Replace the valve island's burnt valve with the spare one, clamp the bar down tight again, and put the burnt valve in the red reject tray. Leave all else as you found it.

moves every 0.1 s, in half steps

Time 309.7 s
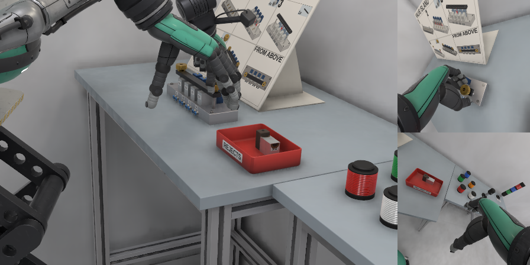C522 R496577460500600500598500517096t515488623i521606624m504606625r487607622l472604602e435544379 L508603567501600500481500402035t515478625i524429625m506428625r490460566l478461559e457535610

L498498500502420502500e539478453
L500498500502456502500
hold
hold
Lt500494500i500503500m500505500
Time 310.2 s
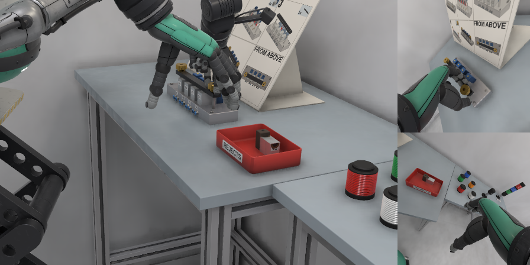C522 R496577460500600500598500517096t515488623i521606624m504606625r487607622l472604602e435544379 L508603567500600500518500402035t515478625i524429625m506428625r490460566l478461559e463532604

hold
Li500504500
Lt500495500i500503500m500505500
Lt500495500i500503500m500505500
Lt500500499i500503501m500499500
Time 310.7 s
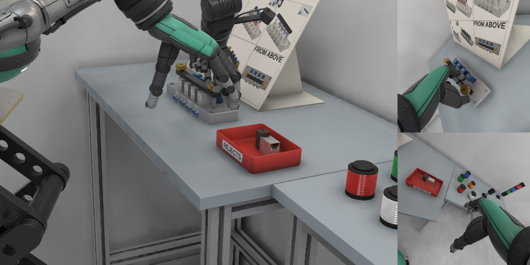C522 R496577460500600500598500517096t515488623i521606624m504606625r487607622l472604602e435544379 L508603567500600500518500402023t515472625i524433625m506434626r490460566l478461559e463532604

Lt500501500i500504501m500499500
Lt501492498i500502499m500504498
Lt501483496i499505498m500509497r500500497l501500498
Lt501485496i499504498m500508498
L500498500500512500500t501485496i499505498l501499497
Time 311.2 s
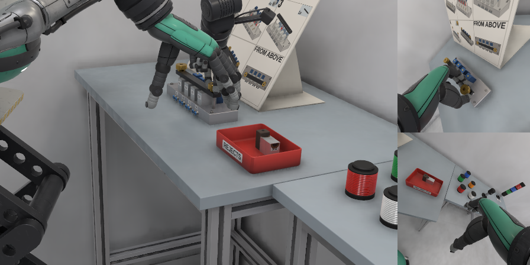C522 R496577460500600500598500517096t515488623i521606624m504606625r487607622l472604602e435544379 L508603567500600500517500401021t515470624i524434625m506435625r490460563l479460557e463532604

L498498502500536500500t501484495i499506498m499508497r500500497
L498500502500556498500t501485496l501500498
L498498502500566498500r500500497l500500498e471488528
L500498502500566500500t500482495i499507498m500508497r500500497l500500498
L500498502500566500500t500480494i499508498m500509497l500500498
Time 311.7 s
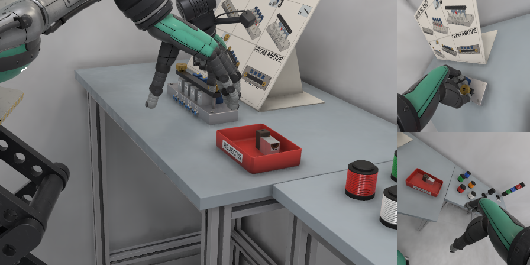C522 R496577460500600500598500517096t515488623i521606624m504606625r487607622l472604602e435544379 L508603567500600500466500406021t516470625i524434625m506435625r490460560l479460554e457530610

L500498500500566500500t500478492i499509497m500510496r500499497l500499498
L500500500500566500500l500499498e452500541
L500500502500566500500t499479493i499509498l500499498
L498498502500564500500t499481494i499507499r500499499
L500498502498564500500t499479493i499508498e438508537
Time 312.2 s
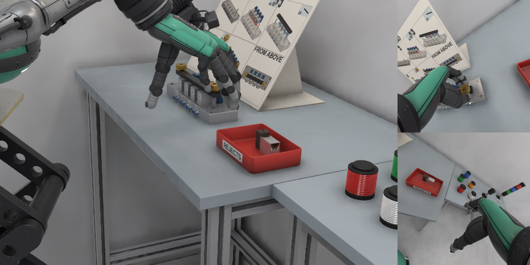C522 R496577460500600500598500517096t515488623i521606624m504606625r487607622l472604602e435544379 L508603567499600501419500441020t516470624i524434625m506435625r490459557l478459551e444531620

L500500502498566500500m500511496r500499499
L498500500498566498500r500499499
L500500502500566498500
L500500502500566500500
L500500502498564500500
